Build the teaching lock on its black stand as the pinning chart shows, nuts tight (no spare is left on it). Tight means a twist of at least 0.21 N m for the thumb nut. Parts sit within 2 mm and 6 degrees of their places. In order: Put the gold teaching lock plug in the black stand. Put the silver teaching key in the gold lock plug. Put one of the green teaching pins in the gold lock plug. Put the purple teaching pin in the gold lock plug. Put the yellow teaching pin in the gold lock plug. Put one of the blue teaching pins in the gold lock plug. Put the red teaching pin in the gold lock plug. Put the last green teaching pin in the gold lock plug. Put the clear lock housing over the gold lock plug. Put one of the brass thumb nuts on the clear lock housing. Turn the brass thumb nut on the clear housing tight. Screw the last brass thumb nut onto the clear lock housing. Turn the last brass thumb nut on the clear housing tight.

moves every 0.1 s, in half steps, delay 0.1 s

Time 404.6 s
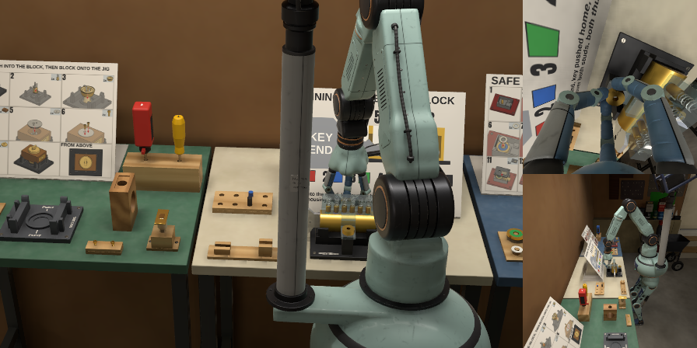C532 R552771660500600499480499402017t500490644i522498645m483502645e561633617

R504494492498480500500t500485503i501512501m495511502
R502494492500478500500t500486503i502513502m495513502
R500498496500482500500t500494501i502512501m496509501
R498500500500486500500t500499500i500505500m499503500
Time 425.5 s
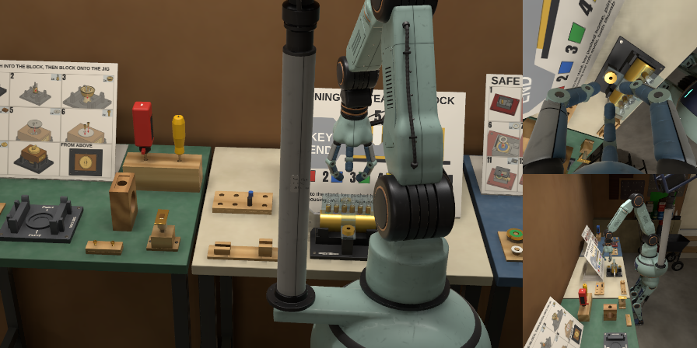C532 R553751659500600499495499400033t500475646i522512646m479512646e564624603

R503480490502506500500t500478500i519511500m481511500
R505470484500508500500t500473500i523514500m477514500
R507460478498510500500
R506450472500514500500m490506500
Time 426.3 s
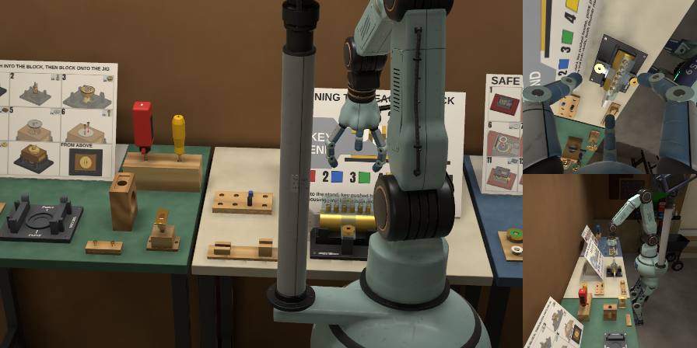C532 R555735650500600500480500402090t500447647i546526646m455526647e567616584

R507458476498512500500
R505470484500508498500
R503480490500504498500
R502488494498502500500
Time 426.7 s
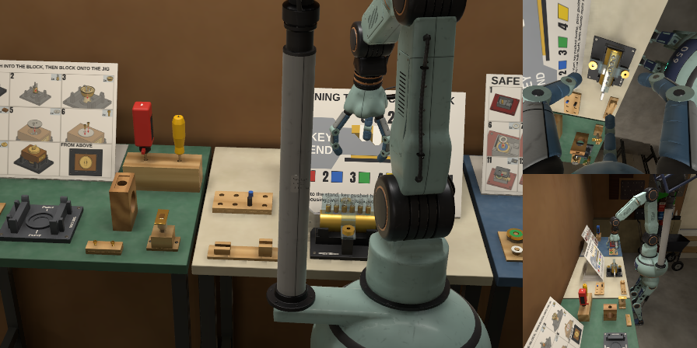C532 R557725645500600500471500404090t500447647i546526646m455526647e569614574

R500494498498502500500
R500498500500502500500
hold
hold
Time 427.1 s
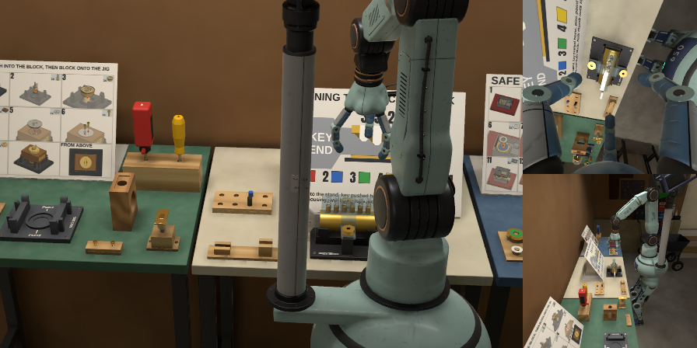C532 R557724644500600500469500405090t500447647i546526646m455526647e569614572

hold
hold
hold
hold
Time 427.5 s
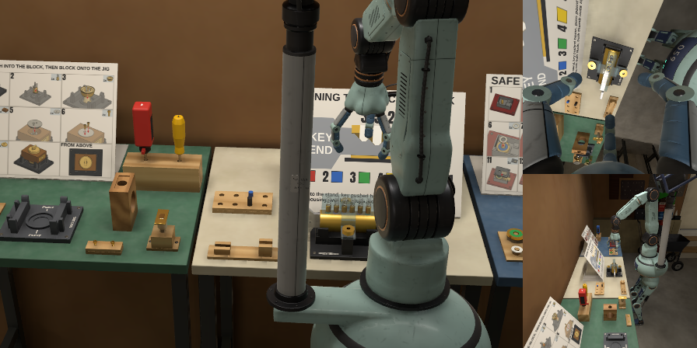C532 R557724644500600500469500405090t500447647i546526646m455526647e569614572

hold
hold
hold
hold
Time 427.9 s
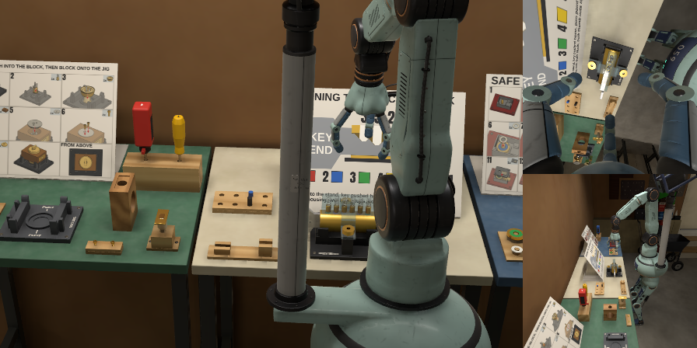C532 R557724644500600500469500405090t500447647i546526646m455526647e569614572

done
